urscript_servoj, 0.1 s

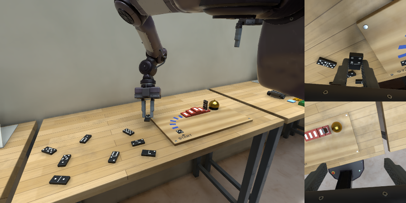R joints 133 34 -117 100 -84 34 149, 481 -175 337, 0 0 -100, 0 -100 0, 110. L joints 95 23 -134 64 -79 33 -79, 477 283 57, -43 12 -90, -40 -91 7, 24. Torso joints 755. Base. Camera -148 397 379, 91 -19 -38, -22 -98 -2
servoj([2.3235, 0.5969, -2.0457, 1.7450, -1.4606, 0.5900, 2.6030]) # right
rq_move(0) # right
servoj([1.6560, 0.3939, -2.3432, 1.1233, -1.3747, 0.5676, -1.3858]) # left
rq_move(200) # left
set_torso([0.755])
set_base([0.000, 0.000, 0.0000])

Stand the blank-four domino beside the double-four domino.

servoj([2.3230, 0.5959, -2.0462, 1.7433, -1.4606, 0.5900, 2.6021]) # right
servoj([1.7257, 0.4888, -2.2759, 1.2462, -1.3338, 0.5643, -1.4189]) # left
rq_move(207) # left
set_base([0.000, 0.000, -0.0005])
